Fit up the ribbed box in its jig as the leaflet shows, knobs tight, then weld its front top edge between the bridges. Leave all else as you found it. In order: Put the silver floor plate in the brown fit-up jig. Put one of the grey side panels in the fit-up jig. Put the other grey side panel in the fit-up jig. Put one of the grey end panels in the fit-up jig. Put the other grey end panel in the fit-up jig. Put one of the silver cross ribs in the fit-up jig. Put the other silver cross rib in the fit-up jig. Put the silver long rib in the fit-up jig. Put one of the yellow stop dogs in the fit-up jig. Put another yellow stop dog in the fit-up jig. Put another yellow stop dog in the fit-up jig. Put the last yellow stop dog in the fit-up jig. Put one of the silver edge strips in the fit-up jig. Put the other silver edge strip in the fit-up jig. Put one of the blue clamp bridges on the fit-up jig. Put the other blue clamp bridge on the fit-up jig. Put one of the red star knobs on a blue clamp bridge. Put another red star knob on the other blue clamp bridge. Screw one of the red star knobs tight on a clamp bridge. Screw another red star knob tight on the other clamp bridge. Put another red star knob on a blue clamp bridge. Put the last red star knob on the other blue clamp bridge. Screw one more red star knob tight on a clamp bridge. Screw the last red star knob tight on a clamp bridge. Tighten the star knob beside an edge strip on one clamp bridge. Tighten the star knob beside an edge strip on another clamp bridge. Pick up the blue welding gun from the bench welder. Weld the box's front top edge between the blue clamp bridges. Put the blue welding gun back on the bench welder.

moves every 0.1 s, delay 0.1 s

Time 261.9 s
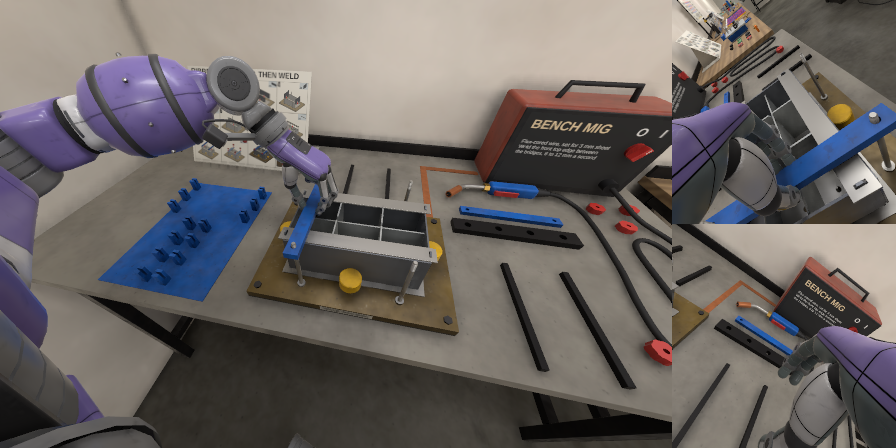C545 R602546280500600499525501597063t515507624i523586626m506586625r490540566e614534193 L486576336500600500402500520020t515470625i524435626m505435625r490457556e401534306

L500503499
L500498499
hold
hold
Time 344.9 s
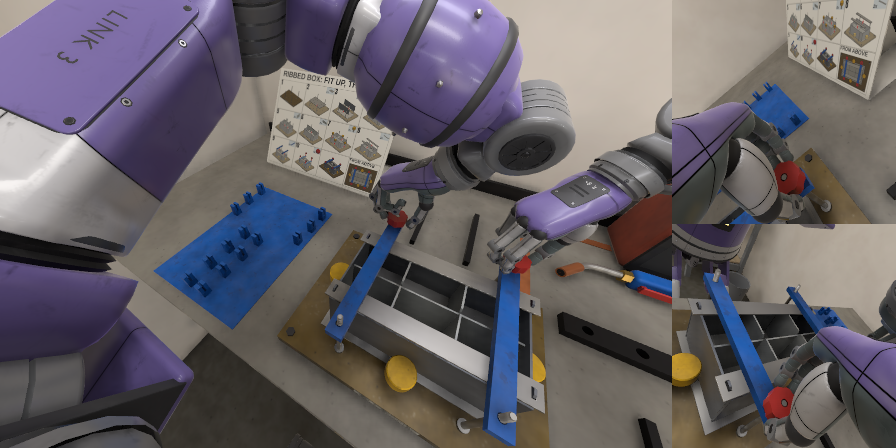C545 R569574302499600500401499487033t515522625i524571625m506570625r490540566e604528237 L528574327500600501578501438033t515477624i523429626m506429625r490460566e479501317

R500500500500544499500t500500499i500496500m500501500e518496462 L500500499499545500500t500496500i500506500m500501500e473491504
R500500499500556500500t501499500i500496500 L500500498499556500500t500495499i500502499m500503499
R500500499501557500500t502505499i500499499m500498499e514487456 L500500498500556500500t500488497i500504498m500506497r500500497e456495506
R500499501501553500500t501512498i499497499m500494499r500501498e509479464 L500500499500552500500t500483495i499507497m500509496e453507509
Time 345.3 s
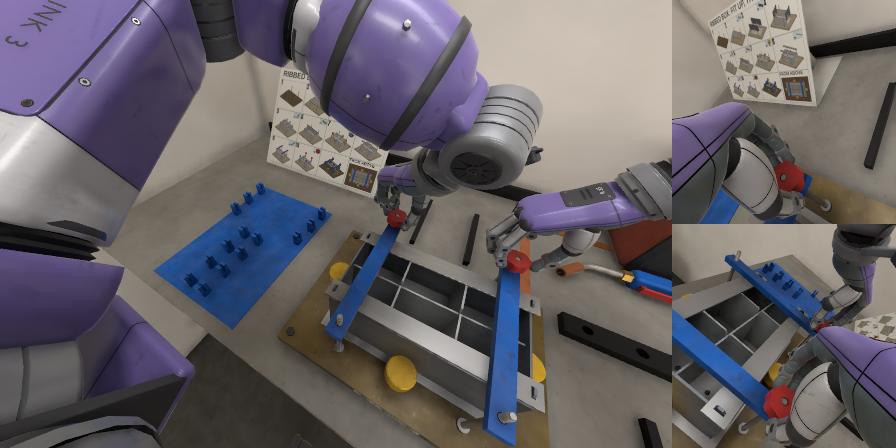C545 R569574302501600499411501546032t515523624i524568625m506571625r490540566e610527225 L528574327500600500528500404029t516475625i524431626m506430626r490460566e469499319

R500499501501548501500t501518496i499494498m500490497r500500497 L499499499500547499500t499485496i499508498r500500497
R501499501501545501500t501517495i498492498m500490497 L499499500499544499500t499485496i499509498m500511497r500500497
R501499500501543500500t501517496r500500497e498479492 L500499500500543500500r500500497
R501499500501543500500r500500497 L500499500500544500500r500500497
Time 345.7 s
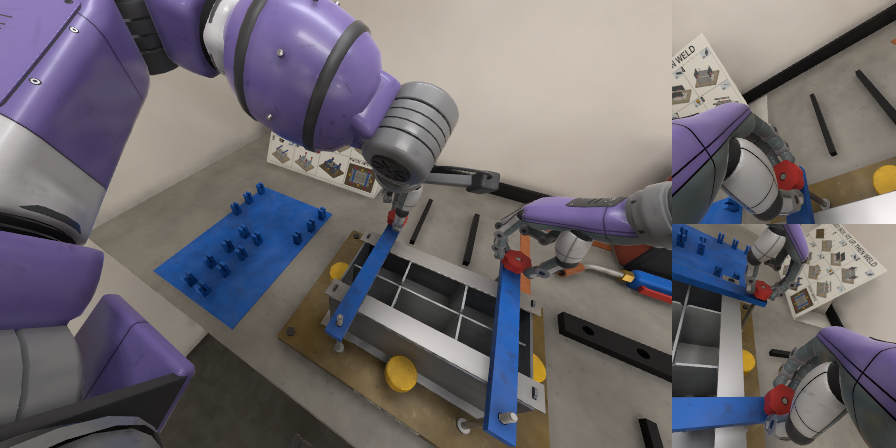C545 R569574302500600499460501592028t516526624i524568625m506570625r490540563e612519214 L527574326500600500462500408027t516474624i524432625m507431625r490460562e450502322

R501499500500543500500t500516496i499492498e494482509 L500499500500544499500r500500497
R501499500500545500500r500500497 L499500500499544499500
R501499501501546499500 L499500500499544500500r500499497
R501499501501543499500e489491530 L499500500499542500500
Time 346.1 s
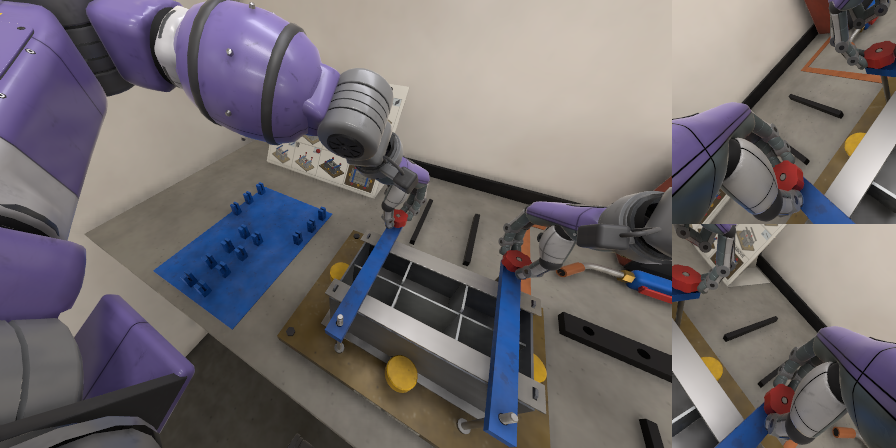C545 R569574302500600499520501598027t516526624i524568625m506570625r490540560e610512217 L527574326500600500415500447027t516474624i524433625m507431626r490460558e435507321

R501499500500542500500r500501498 L500500500499541500500e490513501
R502499500500541500500 L500499501499540499500r499499499e496529506
R502499500500543500500 L500499501499542500500e504541510
R501499500500546499500r500501499 L500499501499545500500
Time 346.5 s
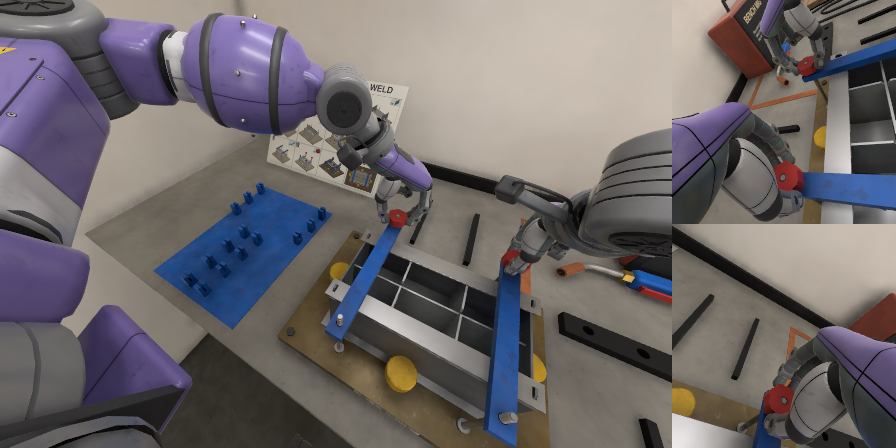C545 R569574302500600500572500569028t517526624i524568625m506570625r490541557e604509230 L527574326500600500400500504027t516474624i524433625m507431626r490458556e430514322

R501499499499550499500e472496540 L500499501500550500500e526530509
R501499499499554500500e468490538 L501499501500555500500
R501499499499558500500t498517495r500501499e464483534 L501500500500558500500
R501499499500558500500e463480528 L501499500500558500500
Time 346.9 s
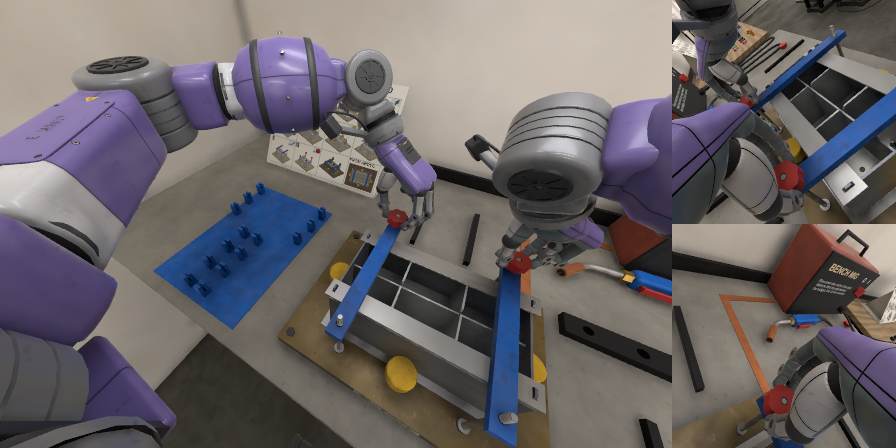C545 R569574302500600500600500504028t516526624i524568625m506569625r490542557e594507246 L527574326500600500428500569027t517474624i524433625m507431626r489458556e439527326

R500499499500544499500 L501499500500544500500
R500499498500521500500e488495508 L501499500500521500500
L501499499500506501500t497484495m499509496r500499500
hold
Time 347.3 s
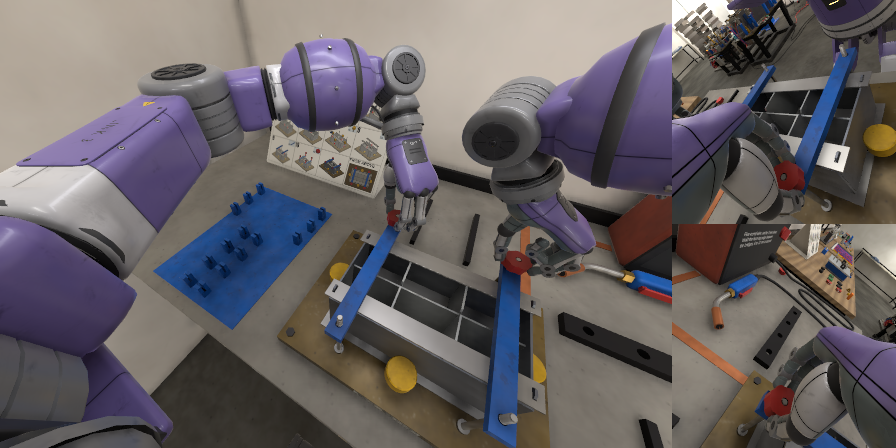C545 R569574302501600500589500455028t514525624i524567625m506569625r490543556e583502254 L527574326501600499470501595027t517475624i524433625m507432626r489458556e454529327

R500500499500500500500
hold
Rt502517495i499494499
hold
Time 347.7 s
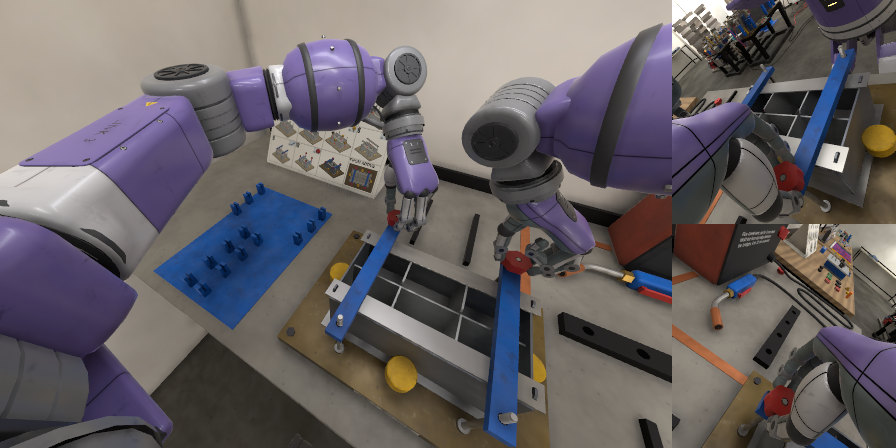C545 R569574302501600501589499455028t514525624i524567625m506569625r490543556e583502254 L527574326500600499470501595027t516475624i524433625m506432625r489457556e455529327

hold
R500500500500500500500
hold
hold
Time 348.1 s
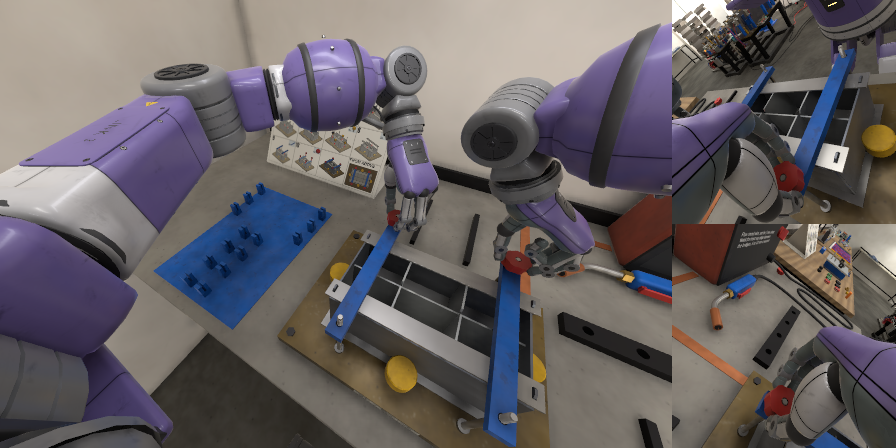C545 R569574302502600501589499455027t515525624i524567625m506569625r490543556e583502255 L527574326500600499470501595027t516475624i524433625m506432625r489457556e455529327

hold
R500499499499499501500t501511498i499496499m500494498 L502498500501499500500t498489497i499504499m500506498
R500499498499494501500t500503500i500499500m500499500 L502499500501495500500t500497500i500501500m500501500
R500499498499475501500t500499500i500501500m500501500 L501499500501476500500t500501500i500499500m500499500
R499499498500455501500t499499500i500502500m500502500 L501499499501455500500t500501500i500499500m500499500e457497497
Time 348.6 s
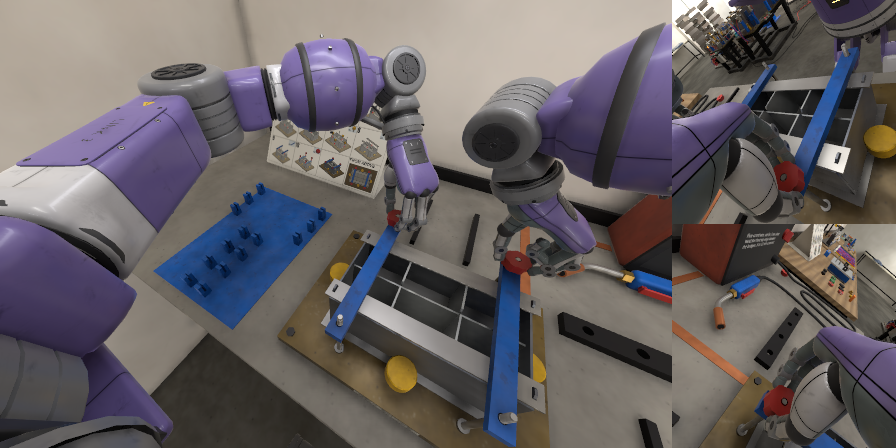C545 R569574302501600500592499461029t516524625i525568625m506570626r490543556e583502254 L527574326500600500465500594029t516476624i524433625m506431625r489457556e454529327

R499499498500444501500t499499500i500502500m500502500 L500499499501443500500t500501500i500498500m500498500
R499499498500442500500t499498500i500503500m500503500e527492464 L500499499500441500500t500502500i500498500m500498500e452487491
R499500498500446500500t499496500i500506500m500504500r500499502 L500499499500446499500t500504500i500495500m500495500r500501502
R499500499500450501500i499505500r500499505 L500499499500450499500r501502506
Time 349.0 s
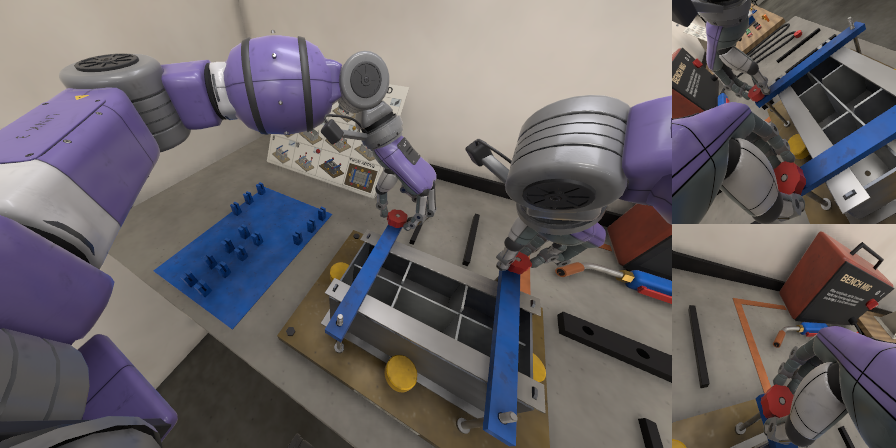C545 R569574302500600500594500535034t515522625i525571625m506572625r490543556e592498244 L527574327499600501409499542034t516478624i524430625m506429625r489457556e437526326

R499500499500455501500i499503500r500499505e531517462 L500500499500455499500i499496500r501503507
R500500499500456501500t500499500r500499505 L501500499500456499500r500502506
R501501499500457501500r500499505 L501500499501457500500r500501504
R501500499501455501500r500499505e518512462 L501500499501455500500r500500503
